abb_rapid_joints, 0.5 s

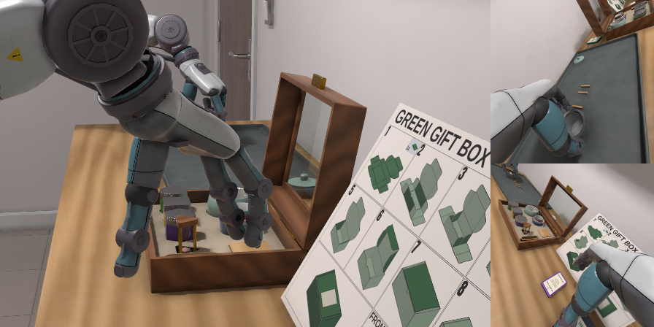R joints 95 88 -48 99 105 -70 -22, 647 -565 165, 0 0 -100, 85 53 0, 119, tips 21 -14 152, 30 130 154, 6 130 155. L joints 138 69 -110 84 119 -53 -39, 792 479 54, 1 -1 -100, -72 70 -2, 42, tips 22 -14 153, 22 -99 155, 8 -54 81. Torso joints 350. Base. Camera 582 -1235 423, 17 95 -26, 98 -17 1
T_ROB_R: MoveAbsJ [95.4,88.3,-48.1,99.2,104.8,-70.1,-21.7], vmax, fine, tool0;
T_ROB_R: g_MoveTo 119.0;
T_ROB_R: Set_thumb [21.3,-13.5,151.9];
T_ROB_R: Set_index [29.9,129.6,153.6];
T_ROB_R: Set_middle [5.8,130.3,154.5];
T_ROB_L: MoveAbsJ [137.6,69.2,-109.9,84.1,119.0,-52.8,-39.5], vmax, fine, tool0;
T_ROB_L: g_MoveTo 42.3;
T_ROB_L: Set_thumb [21.6,-14.0,153.1];
T_ROB_L: Set_index [21.5,-99.3,154.6];
T_ROB_L: Set_middle [8.5,-54.1,81.1];
Set_torso [350.2];
Set_base [0.0,0.0,0.0];

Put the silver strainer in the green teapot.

T_ROB_R: MoveAbsJ [95.3,88.2,-48.1,99.2,104.8,-70.1,-21.7], vmax, fine, tool0;
T_ROB_R: Set_thumb [21.3,-13.4,152.0];
T_ROB_R: Set_index [30.0,129.5,153.6];
T_ROB_R: Set_middle [5.7,130.2,154.5];
T_ROB_L: MoveAbsJ [142.4,68.7,-108.9,85.0,117.8,-57.4,-35.2], vmax, fine, tool0;
T_ROB_L: g_MoveTo 27.6;
T_ROB_L: Set_thumb [22.3,-23.6,152.4];
T_ROB_L: Set_index [22.5,-90.2,153.7];
T_ROB_L: Set_middle [8.5,-55.2,79.5];
